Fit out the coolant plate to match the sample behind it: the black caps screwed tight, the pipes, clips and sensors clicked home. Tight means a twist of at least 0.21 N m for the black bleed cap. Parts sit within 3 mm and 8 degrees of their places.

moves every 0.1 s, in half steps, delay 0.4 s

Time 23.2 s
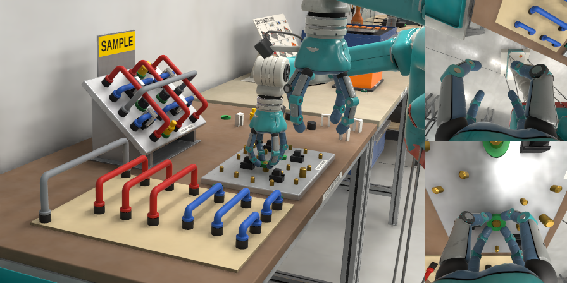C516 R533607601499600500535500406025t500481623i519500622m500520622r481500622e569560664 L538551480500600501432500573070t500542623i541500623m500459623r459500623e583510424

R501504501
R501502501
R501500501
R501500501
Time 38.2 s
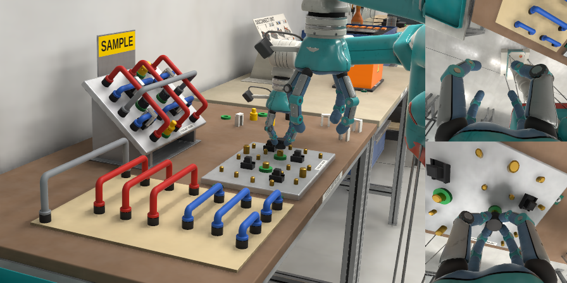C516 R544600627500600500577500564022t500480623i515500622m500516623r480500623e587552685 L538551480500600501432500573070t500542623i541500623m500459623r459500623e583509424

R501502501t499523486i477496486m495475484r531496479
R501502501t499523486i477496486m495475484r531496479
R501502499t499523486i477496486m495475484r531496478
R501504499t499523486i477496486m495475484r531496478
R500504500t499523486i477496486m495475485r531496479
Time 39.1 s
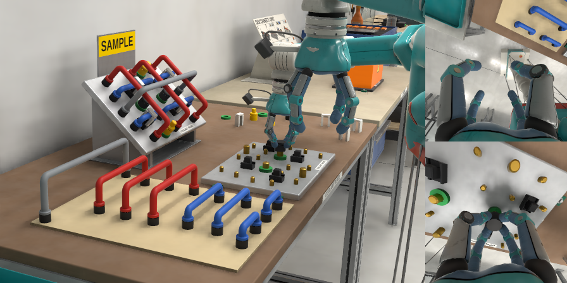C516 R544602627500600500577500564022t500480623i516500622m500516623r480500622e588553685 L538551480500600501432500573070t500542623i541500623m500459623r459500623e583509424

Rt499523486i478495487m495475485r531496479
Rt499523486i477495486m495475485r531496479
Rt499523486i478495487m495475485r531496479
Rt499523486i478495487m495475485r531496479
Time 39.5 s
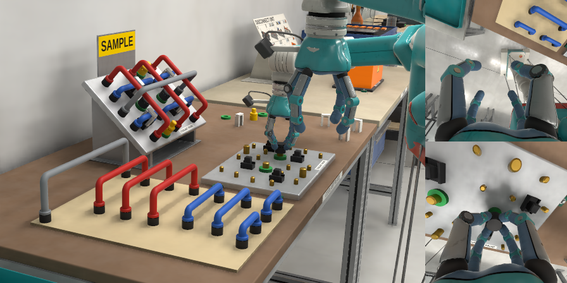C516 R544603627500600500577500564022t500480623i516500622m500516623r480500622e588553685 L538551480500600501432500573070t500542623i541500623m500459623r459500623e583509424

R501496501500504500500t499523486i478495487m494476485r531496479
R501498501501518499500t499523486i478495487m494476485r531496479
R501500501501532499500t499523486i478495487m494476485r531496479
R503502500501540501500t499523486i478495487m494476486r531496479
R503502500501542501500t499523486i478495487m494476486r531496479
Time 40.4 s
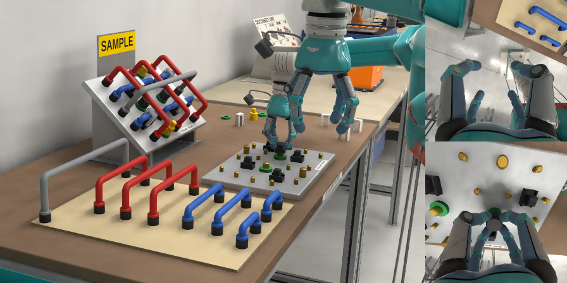C516 R544603627500600500590500544022t500480623i516500622m500516623r480500622e588554685 L538551480500600501432500573070t500542623i541500623m500459623r459500623e583509424

R501502501500540500500t499523486i479495487m494476486r531495479
R501500501500540500500t499523486i479495488m494476486r531495479
R501500501500540500500t499523486i479495488m494476486r531495479
R501502501500540500500t499523486i479495488m494476486r531495479
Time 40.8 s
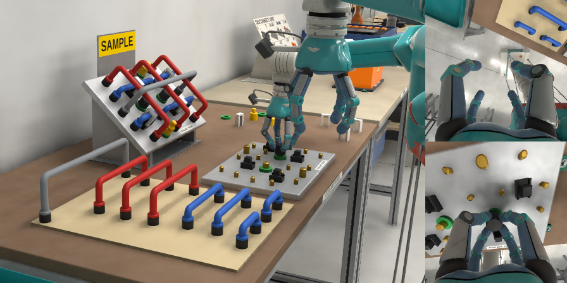C516 R545604627500600500599500512022t500481622i516500622m500516623r480500622e588555685 L538551480500600501432500573070t500542623i541500623m500459623r459500623e583509424

R501502501501540499500t499523486i479495488m494476486r532495479
R501500501501542499500t499523486i479494488m494476486r531495479
R501500501500542500500t499523486i479494488m493476486r531495479
R501502501500540500500t499523486i479494488m493476486r531495479
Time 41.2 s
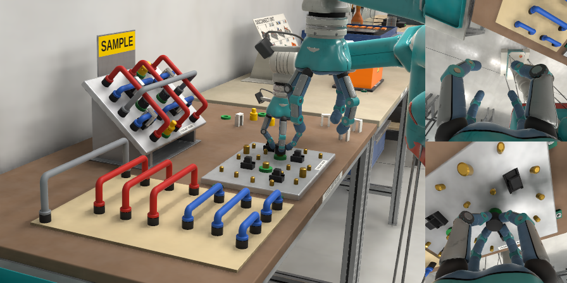C516 R545604626500600500598500483022t500481622i516500622m500516623r480500622e588556685 L538551480500600501432500573070t500542623i541500623m500459623r459500623e583509424

R500502500500540500500t499523486i479494488m493476486r531495479
R500500500500540500500t499523486i479494488m493476486r531495479
R500500500500540500500t499523486i479494488m493476486r531495479
R500502500500540500500t499523486i479494488m493477486r531495479
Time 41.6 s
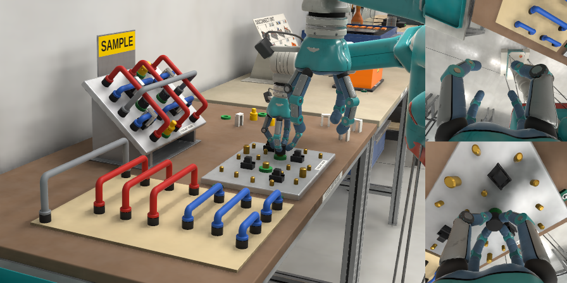C516 R545604626500600500590500457022t500481622i516500622m500516623r480500622e588557684 L538551480500600501432500573070t500542623i541500623m500459623r459500623e583509424

R500502500500540500500t499523486i479494488m493477486r531495479
R499500501500540500500t499523486i480494488m493477486r531495479
R499500501500540500500t499523485i480494488m493477486r531495478
R499502501500538500500t499523486i480494488m493476486r531495479
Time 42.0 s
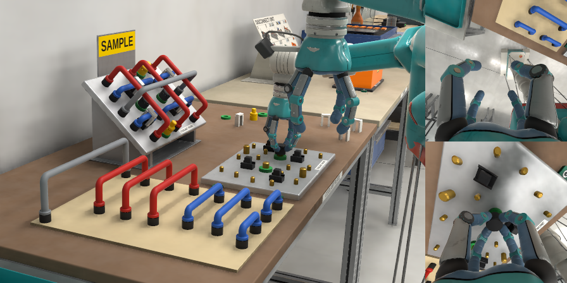C516 R545604626500600500571500430022t500481622i516500622m500516623r480500622e588558684 L538551480500600501432500573070t500542623i541500623m500459623r459500623e583509424

R500502503500522500500t499523486i479494488m493476486r531495479
R500500503500508500500t499523486i479494488m493476486r531495479
Rt499523486i480494489m493476486r531495479
Rt499523486i480494489m493477486r531495479
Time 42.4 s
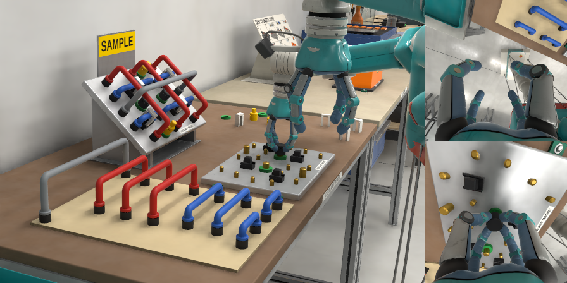C516 R545604626500600500548500412022t500481622i516500622m500516623r480500622e588559683 L538551480500600501432500573070t500542623i541500623m500459623r459500623e583509424

R500502503501502499500t499523486i480494489m493477486r531495479
R500500503501514499500t499523486i480494489m493477486r531495479
R499500501500526500500t499523486i480494489m493477486r531495479
R499502501500530500500t499523486i480494489m493477486r531495479
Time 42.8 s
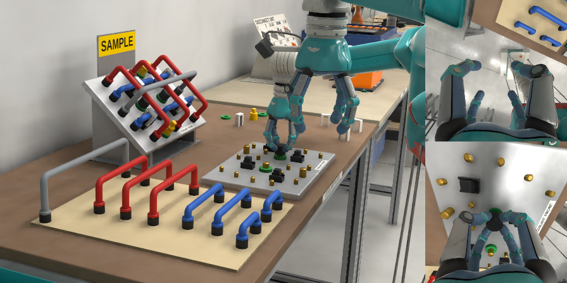C516 R545604626500600500545500411022t500481622i516500622m500516623r480500622e588559684 L538551480500600501432500573070t500542623i541500623m500459623r459500623e583509424

R500500503500532500500t499523486i480494489m492477486r531495479
R499500501500532500500t499523486i480494489m492477486r531495479
R499502501500532500500t499523486i480494489m492477486r531495479
R499502501500532500500t499523486i480494489m492477487r531495479
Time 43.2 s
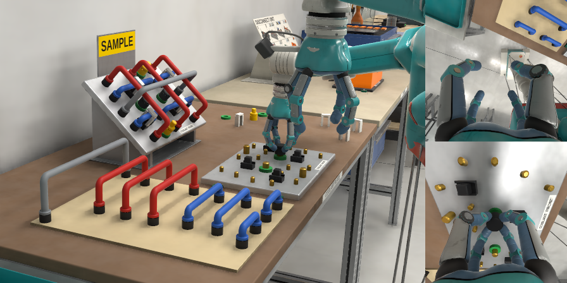C516 R545604626500600500531500405022t500481622i516500622m500516623r481500622e588560683 L539551480500600501432500573070t500542623i541500623m500459623r459500623e583509424

R499500501500532500500t499523486i480494489m492477487r531495479
R499502501500532500500t499523486i480494489m492477487r531495479
R499502501500532500500t499523486i480494489m492477487r531495479
R499500501500532500500t499523486i480494489m492477487r531495479
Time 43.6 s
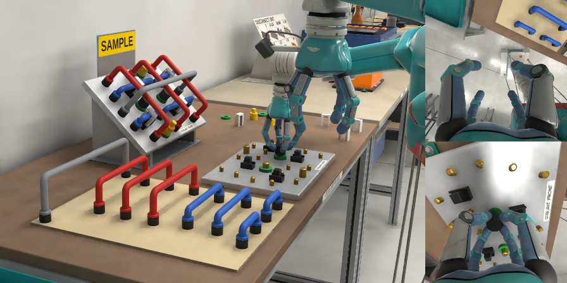C516 R545604626500600500510500401022t500481622i516500622m500516623r481500622e588561683 L539551480500600501432500573070t500542623i541500623m500459623r459500623e583509424

R499500501500532500500t499523486i480494489m492477487r531495479
R499502501500532500500t499523486i480494489m492477487r531494479
R499500501500530500500t499523486i480493489m492477487r531494479
R499500501500530500500t499523486i480493489m492477487r531494479
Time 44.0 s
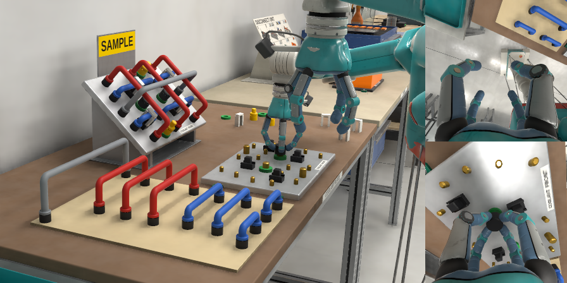C516 R545604625500600500483500401022t500481622i516500622m500516623r481500622e588562682 L538551480500600501432500573070t500542623i541500623m500459623r459500623e583509424

R499502501500532500500t499523486i480493489m492477487r531494479
R499502501500532500500t499523486i480493489m492477487r531494479
R499500501500532500500t499523486i480493489m492477487r531494479
R500500503500532500500t499523486i480493489m492477487r531494479
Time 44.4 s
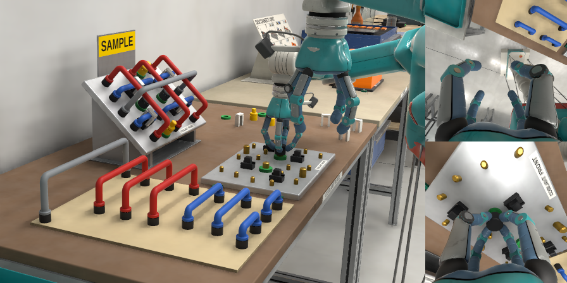C516 R544604625500600500461500408022t500481622i516500622m500516623r481500622e588563682 L538551480500600501432500573070t500542623i541500623m500459623r459500623e583509424

R500502503500532500500t499523486i480493489m492477487r531494479
R499502501500532500500t499523486i480493489m492477487r531494479
R499500501500532500500t499523486i481493489m492477487r531494479
R498500504500532500500t499523485i481493489m492478487r531494479
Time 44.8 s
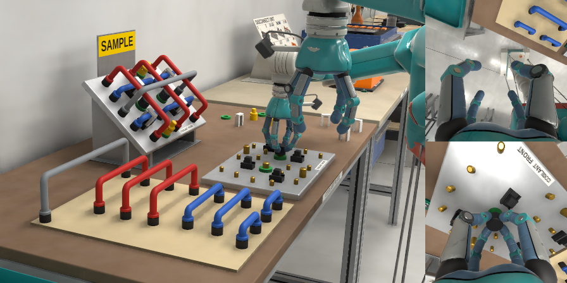C516 R544604625500600499441500420022t500481622i516500622m500516623r481500622e588564682 L538551480500600501432500573070t500542623i541500623m500459623r459500623e583509424

R498502504500532500500t499523485i481493489m492478487r531494479
R500502503501532501500t499523485i480493489m492478487r531494479
R500500503501532501500t499523486i480493489m492478487r531494479
R498500504501530499500t499523486i480493489m492478487r531494479
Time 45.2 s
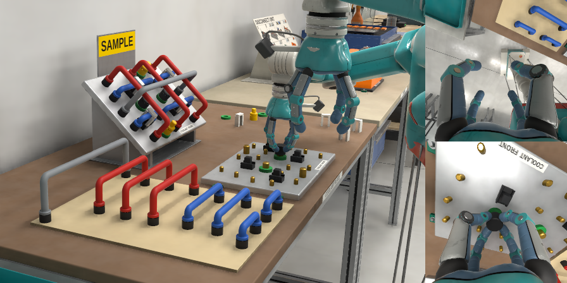C516 R544604625500600499423500436022t500481622i516500622m500516623r481500622e588565681 L538551480500600501432500573070t500542623i541500623m500459623r459500623e583509424

R498502504501530499500t499523486i481493489m491478487r531494479
R498502504500532500500t499523486i481493489m491478487r531494479
R498500504500532500500t499523486i481493489m491478487r531494479
R498500504500532500500t499523486i481493490m491478488r531494480
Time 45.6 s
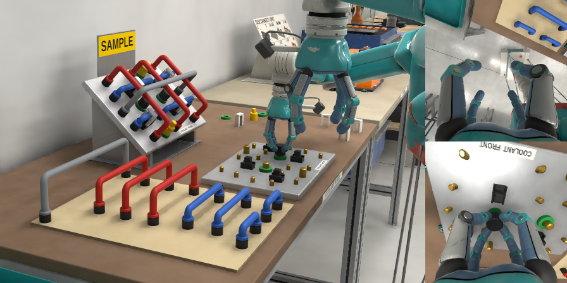C516 R544604625500600500411500455022t500481622i516500622m500516623r481500622e588566681 L538551480500600501432500573070t500542623i541500623m500459623r459500623e583509424

R498502504500532500500t499523486i481493490m491478488r531494480
R498502504500532500500t499523486i481493490m491478488r531494480
R498502504500532500500t499523486i481493490m491478488r531494480
R498500504500532500500t499523486i481493490m491478488r531494480
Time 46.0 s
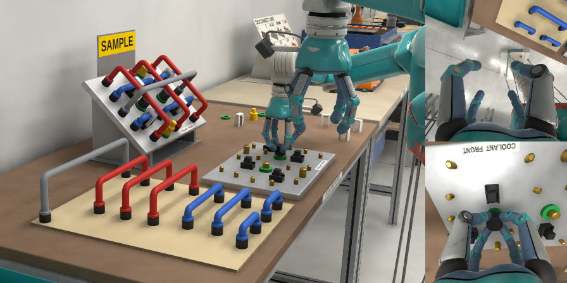C516 R544604626500600500403500477022t500481622i516500622m500516623r481500622e588567680 L538551480500600501432500573070t500542623i541500623m500459623r459500623e583509424

R498500504500532500500t499523486i481493490m491478488r531494480
R498502504501532499500t499523486i481492490m491478488r531494480
R498502504501532499500t499523486i481492490m491479488r531494480
R498502504500532500500t499523486i481492490m491479488r531494480
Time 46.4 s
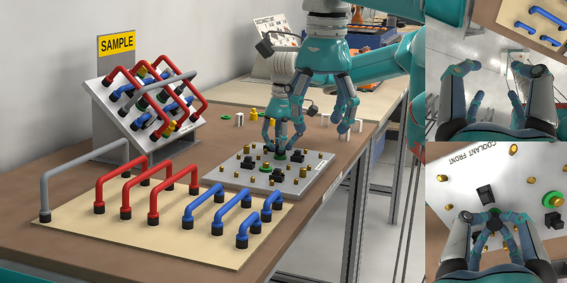C516 R544604626500600499400500501022t500480622i516500622m500516623r481500622e589569680 L538551480500600501432500573070t500542623i541500623m500459623r459500623e583509424

R498500504501532501500t499523486i481492490m491479488r531494480
R500500503501532501500t499524486i481492490m491479488r531493480
R498502504500532500500t499523486i481492489m491479488r531493479
R498502504500532500500t499523486i481492490m491479488r531493479
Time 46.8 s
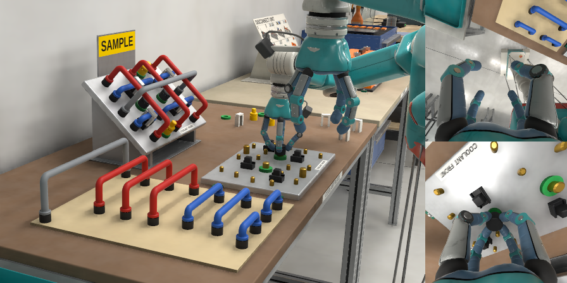C516 R544604626500600500402500521022t500480622i516500622m500516623r481500622e589570679 L539551480500600501432500573070t500542623i541500623m500459623r459500623e583509424

R498500504500532500500t499524486i481492490m491479488r531493479
R498500504500532500500t499524486i481492490m491479488r531493479
R500502506500532500500t499523486i481492490m491479488r531493479
R501502504500532500500t499524486i481492490m491479489r531493480
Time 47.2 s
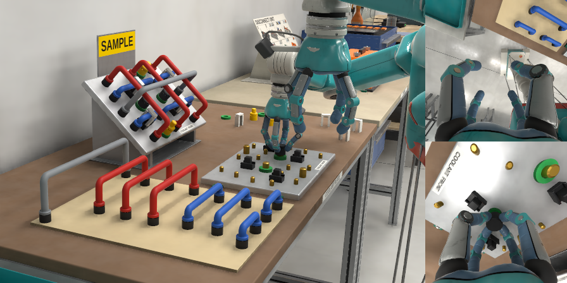C516 R544604626500600500411500546022t500480622i516500622m500516623r481500622e589571679 L539551480500600501432500573070t500542623i541500623m500459623r459500623e583509424

R500500503500532500500t499524486i481492490m491479489r531493480
R500500503501532499500t499524486i481492490m491479489r531493480
R501502504500532500500t499523486i481492490m491479488r531493479
R501502504500532500500t499523486i481492490m491479488r531493479
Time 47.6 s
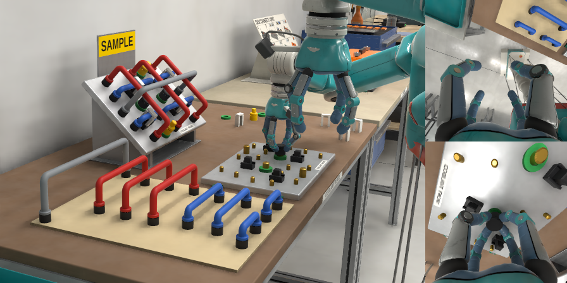C516 R544604626500600499425500566022t500480622i516500622m500516623r481500622e589573678 L538551480500600501432500573070t500542623i541500623m500459623r459500623e583509424

R501500504500532500500t499524486i481492490m491479488r531493479
R501500504501532499500t499524486i481492490m491480489r531493480
R501502504501532499500t499524486i481491490m491480489r531493480
R501502504500532500500t499524486i481491490m491480489r531493480
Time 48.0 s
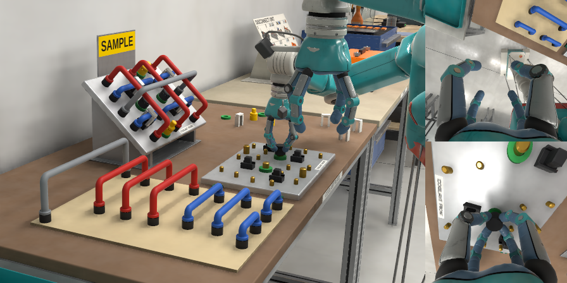C516 R544604626500600499440500580022t500480622i516500622m500516623r481500622e590574677 L538551480500600501432500573070t500542623i541500623m500459623r459500623e583509424

R501502504500532500500t499524486i481491490m491480489r531493480
R501500504500532500500t499524486i481491490m491480489r531493480
R501502504500532500500t499524486i481491490m491480489r531493480
R501502504501530501500t499524486i481491490m491480489r531493480
